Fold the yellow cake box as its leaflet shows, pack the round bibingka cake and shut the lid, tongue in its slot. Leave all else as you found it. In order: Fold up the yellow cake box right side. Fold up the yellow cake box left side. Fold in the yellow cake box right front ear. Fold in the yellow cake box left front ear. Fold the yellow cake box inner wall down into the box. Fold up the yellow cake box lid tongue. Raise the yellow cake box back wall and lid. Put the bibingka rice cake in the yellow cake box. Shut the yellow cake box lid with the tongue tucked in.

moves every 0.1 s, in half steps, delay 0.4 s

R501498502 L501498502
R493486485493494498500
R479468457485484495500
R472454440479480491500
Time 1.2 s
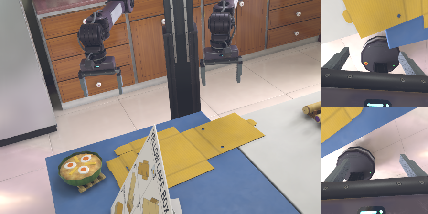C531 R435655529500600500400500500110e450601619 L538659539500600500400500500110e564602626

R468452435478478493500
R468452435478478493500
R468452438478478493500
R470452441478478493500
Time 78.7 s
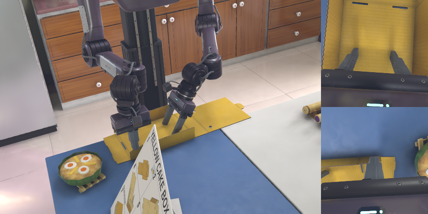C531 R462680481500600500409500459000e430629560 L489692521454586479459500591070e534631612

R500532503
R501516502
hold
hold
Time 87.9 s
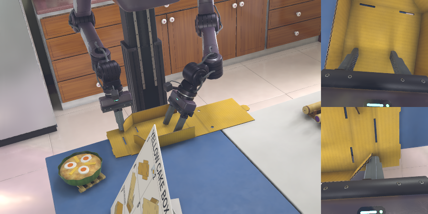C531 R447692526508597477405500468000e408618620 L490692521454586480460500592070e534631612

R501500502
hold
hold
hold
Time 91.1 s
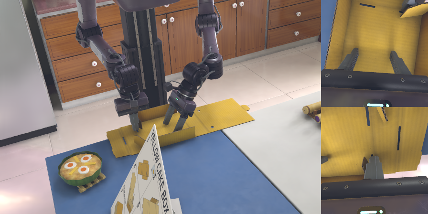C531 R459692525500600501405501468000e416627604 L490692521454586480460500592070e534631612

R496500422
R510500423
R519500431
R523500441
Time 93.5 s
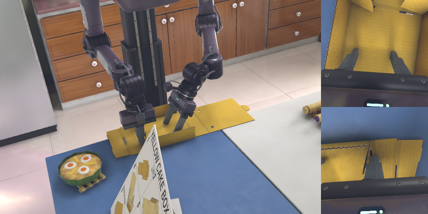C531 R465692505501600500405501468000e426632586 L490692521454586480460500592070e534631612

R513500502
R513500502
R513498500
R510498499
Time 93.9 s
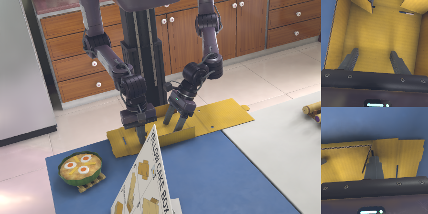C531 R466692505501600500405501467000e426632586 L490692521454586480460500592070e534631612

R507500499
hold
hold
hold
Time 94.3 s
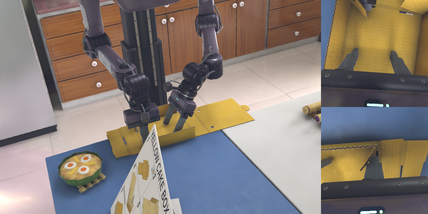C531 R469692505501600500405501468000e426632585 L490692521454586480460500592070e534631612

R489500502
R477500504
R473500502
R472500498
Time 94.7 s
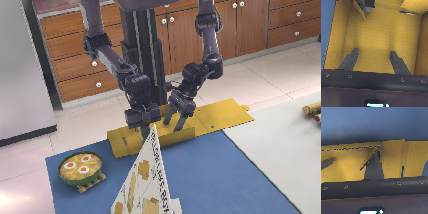C531 R469692505501600500405501467000e426632584 L490692521454586480460500592070e534631612

R472498492
R474496494
R465492514
R459490535
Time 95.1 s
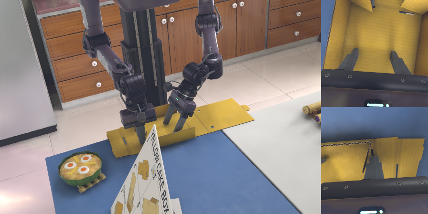C531 R465692505501600500405501467000e425632587 L490692521454586480460500592070e534631612

R472492529
hold
R500500500
hold
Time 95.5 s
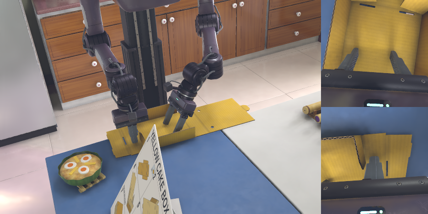C531 R458690507501600500405501468000e425631589 L490692521454586480460500592070e534631612

hold
hold
hold
hold
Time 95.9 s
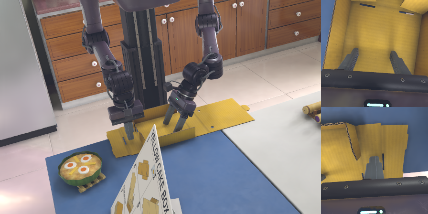C531 R455690509501600500405501467000e424631594 L490692521454586480460500592070e534631612

hold
R473498518489500496540
R448496534478500493540
R439494542474502491540e475464596
R439494539474500491540
R438494538475500492540
R442496537475500492536
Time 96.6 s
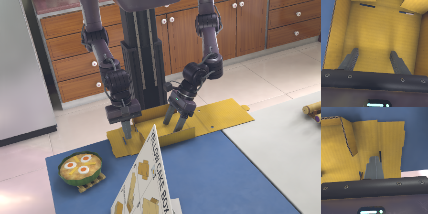C531 R452690512503600495405501467000e423630597 L490692521454586480460500592070e534631612

R457502532474500491500e478448569
R475508527474500491500
R481512524474500491500
R481512524474500491500
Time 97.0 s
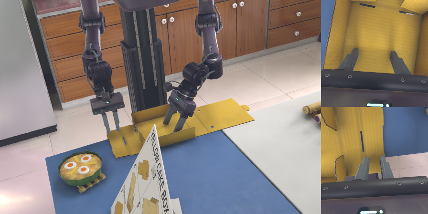C531 R438688520509596475405500468031e419621618 L490692521454586480460500592070e535631612

R481512524474500491500
R484514522474500491500
R489524515476502494500
R497534505479502494500
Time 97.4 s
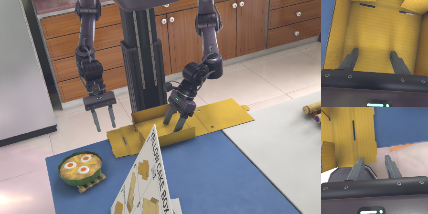C531 R432690526515589457405501467045e415610631 L490692521454586480460500592070e535631612

R503538500481500493500
R503538495482500494500
R507526478489500496500
R511510464
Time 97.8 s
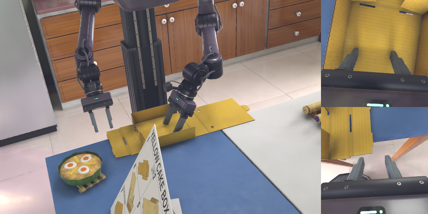C531 R429694530520578441405500468045e415603638 L490692521454586480460500592070e535631612

R509502474
R503502492500500500500
hold
hold
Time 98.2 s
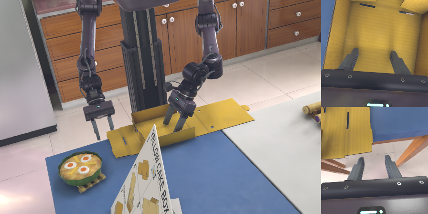C531 R430701527523571433405500468045e416607635 L490692521454586480460500592070e535631612

R502488499
R502478496
R503476497
R502476499
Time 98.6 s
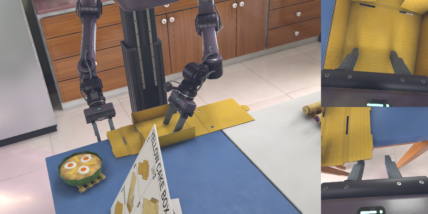C531 R431701525523571433405500468045e416609633 L490692521454586480460500592070e535631612

R503474500
R506474500
R508474501
R510474502
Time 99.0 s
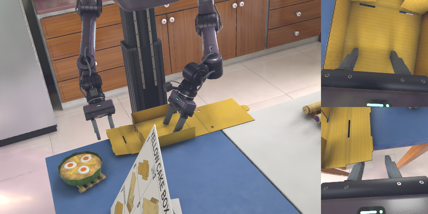C531 R431697524523571433405500468045e416607634 L490692521454586480460500592070e535631612

R513474502
R514474504
R517474504
R517476504
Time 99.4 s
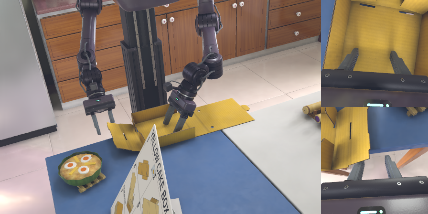C531 R432692525523571433405500468045e416605636 L490692521454586480460500592070e535631612

R510484502
hold
hold
hold
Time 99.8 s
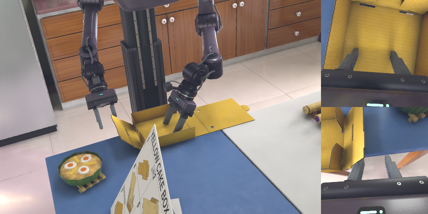C531 R436686526523571433405500468045e418602639 L490692521454586480460500592070e535631612

Re480500499
Re447496493
Re422490486
Re414488477
Re414488471
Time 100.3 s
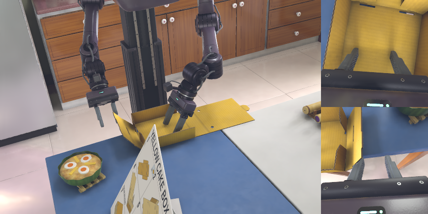C531 R436685526523571433405500468045e418601640 L490692521454586480460500592070e535631612

Re417490466
Re421490460
Re424488452
Re429488445
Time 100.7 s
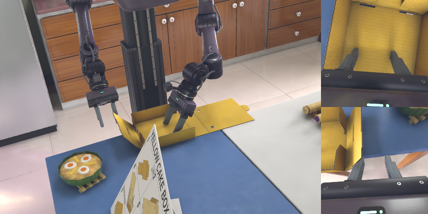C531 R436685526523571433405500468045e404599637 L490692521454586480460500592070e535631612

R503500500e433488441
Re438490437
Re444490432
Re450490430
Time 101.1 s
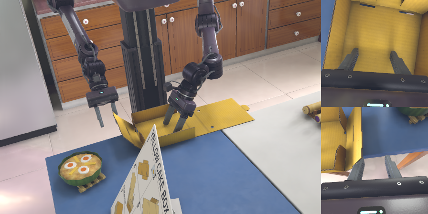C531 R436685526523571433405500468045e386597628 L490692521454586480460500592070e534631612

Re456490427
Re462490425
Re469492424
Re476492426
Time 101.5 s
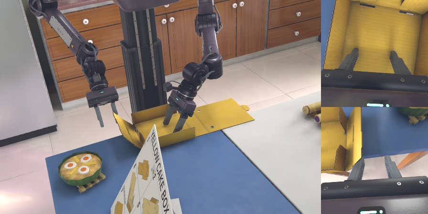C531 R436685526523571433405501468045e372594614 L490692521454586480460500592070e535631612

Re481494429
Re487494432
Re492494436
Re496496440
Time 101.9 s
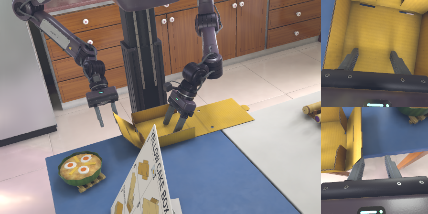C531 R436685526523571433405501468045e364592598 L490692521454586480460500592070e535631612

Re498496443
Re501496446
Re504498452
Re503498455
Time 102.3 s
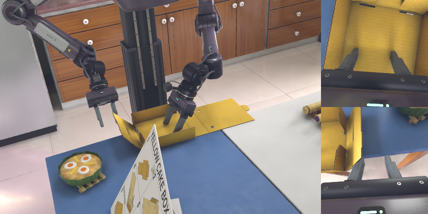C531 R436685526523571433405501468045e361590583 L490692521454587480460500592070e535631612

Re506498458
Re507498462
Re508498464
Re507500465
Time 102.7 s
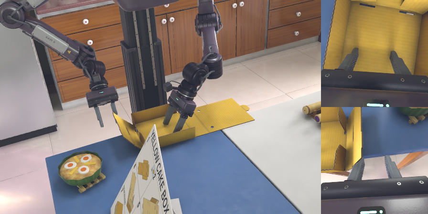C531 R436685526523571433405500468045e361590571 L490692521454586480460500592070e535631612

R508494503504500502500
R518484508508500503500
R525478510510500502500
R526478512510500502500
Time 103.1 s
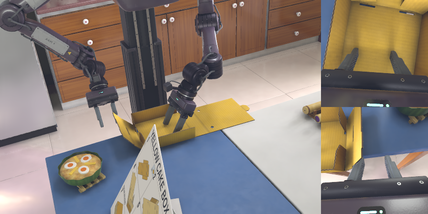C531 R436685526523571433405500468045e362589562 L490692521454586480460500592070e535631612

R528480511511500504500
R530484511511500504500
R529488512510500502500
R526490512510500502500e506506492
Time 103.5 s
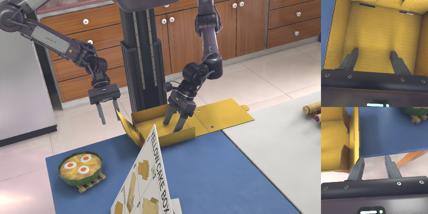C531 R439683527522575437405500468045e363588559 L490692521454586480460500592070e534631612

R524494500514498501500
R521496487518498500500
R516496478521498500500
R515496474523498499500
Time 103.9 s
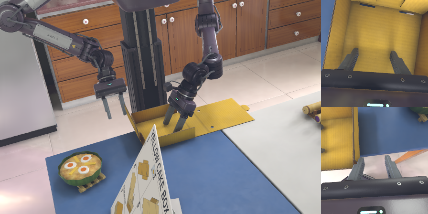C531 R444680529520579443405500468045e363588558 L490692521454586480460500592070e534631612

R516494473523498496500
R513494475524498498500
R515494474528498499500
R515494474528498499500
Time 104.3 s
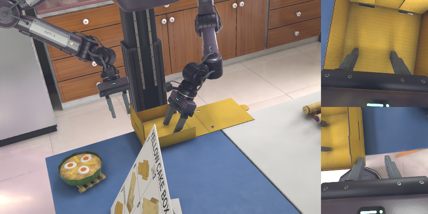C531 R448679529519586453406503467044e363583554 L490692521454586479459501591070e535631612

R513494473528500499500
R513494473530500501500
R513494473531498499500
R515494474531498499500
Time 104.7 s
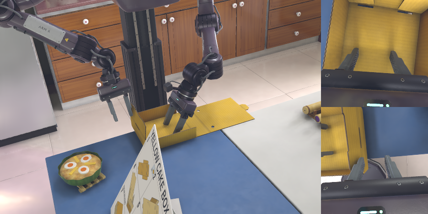C531 R450678523520594472407510465044e364581549 L490692520454586479459500591069e535631612

R513492475528498499500
R511494482518500500500
hold
hold
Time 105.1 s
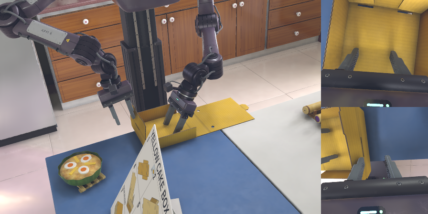C531 R453677516520598493407517466045e370588543 L490692520454586479459500591069e535631612

hold
hold
hold
R501500504
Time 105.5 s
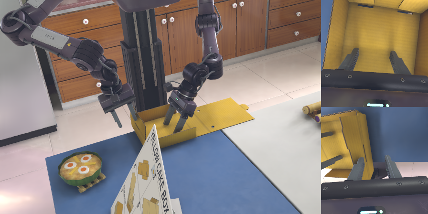C531 R455676513520598507408521468045e376593539 L490692520454586479459500591069e535631612

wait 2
R510498502503498497500
R517498501503496495500
R521494497502494493500
R526494496502496493500
R526498499501498492500
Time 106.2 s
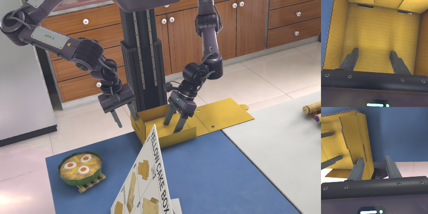C531 R455676513520598507408521469045e376593539 L490692521454586479459500591069e535631612

R523502502501500492500
R520502504502500493500
R521502506502502493500
R521506506501502492500
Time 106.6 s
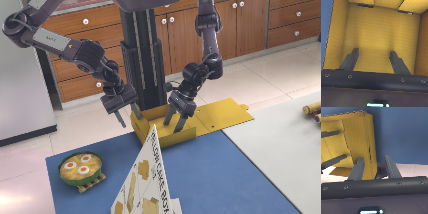C531 R459675513524597510410526466044e378594538 L490692521454586479459500591069e535631612

R518510506502500493500
R518512506502500493500
R518512506
R514512507500500497500
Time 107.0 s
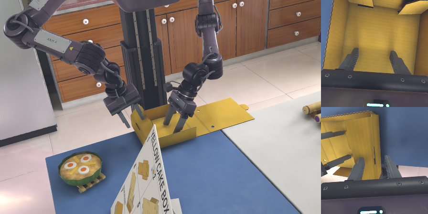C531 R462677513528595511411531466044e378595539 L490692521454586479459500591069e535631612

R511512506
R510514505
R510512505
R508510503
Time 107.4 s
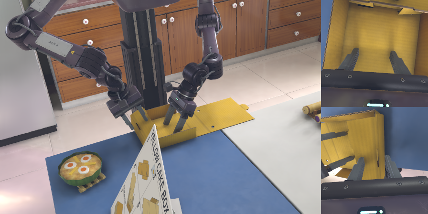C531 R464679514532594512412534467044e379597540 L490692521454586479459500591069e535631612

hold
hold
hold
R503506503497500508500
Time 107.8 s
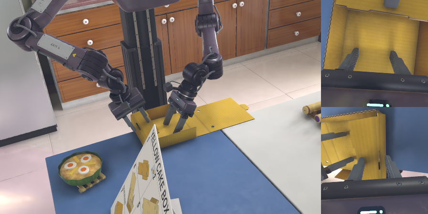C531 R466681515532594512412535467045e380598540 L490692521454586479460500591069e535631612

R504510502493500517500
R504512502493500519500
R503512503493500519503
R503512503493500519503
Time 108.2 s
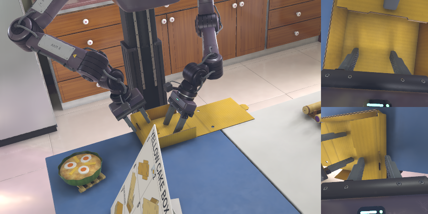C531 R466682515532594512412534466045e380599540 L490692521454586479460500591069e535631612

R501512504494500518495e530510482
R501512504495500515500
R500510503495500515489e525502483
R498510501495502515500
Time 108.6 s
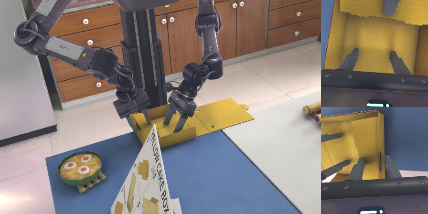C531 R466683515519598507409521465045e385601537 L490692521454586479460500591069e535631612

R498510501495500512495e526502481
R498512501497500508500
R498514501498500507494e515496487
R498514501500500506500
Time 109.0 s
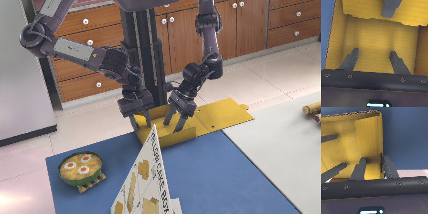C531 R466685515508600503407509464038e390603534 L490692521454586479460500591069e535631612

R500516503498500504493e509496489
R498516501
R500514503500500500494
R500516503
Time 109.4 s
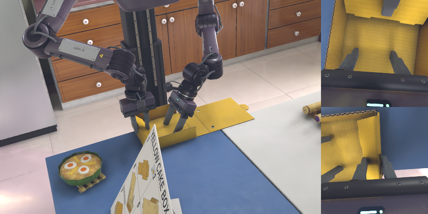C531 R466686515502600501406502465031e394602531 L490692521454586479460500591069e535631612

R500516503
R500516503
hold
R500512503503500500496
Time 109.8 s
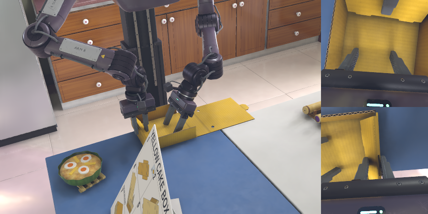C531 R465687514500600500406500465025e395601529 L490692521454586479460500591069e535631612

R501510504501500502490
R501510504500500500515
hold
R504508505500500500503
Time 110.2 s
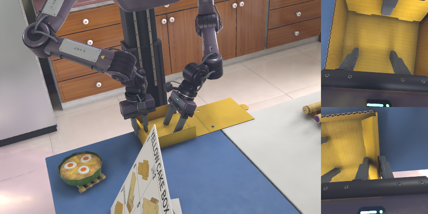C531 R465688514500600500406500465023e394601530 L490692521454586479460500591069e535631612

hold
hold
hold
hold
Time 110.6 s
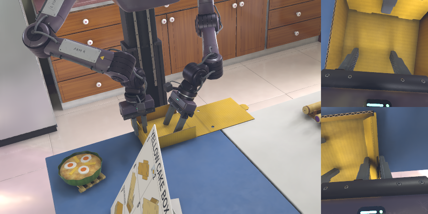C531 R464689514500600500406500465019e394601530 L490692521454586479460500591069e535631612

R498500501500500500490
R496500498500500500490
R498500501502500499491
R498500501500500500491
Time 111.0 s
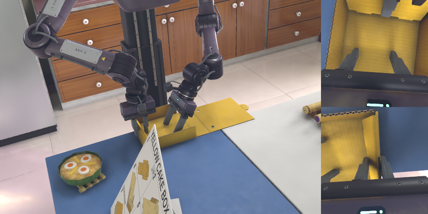C531 R465689514500600500406500465025e395602530 L490692521454586479460500591069e535631612

R498500501500500500492
R503500503500500500495
R504500502500500500495
hold
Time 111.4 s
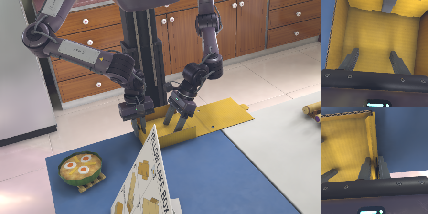C531 R463690514500600500406500465011e394601530 L490692521454586479460500591069e535631612

hold
hold
hold
R504502502
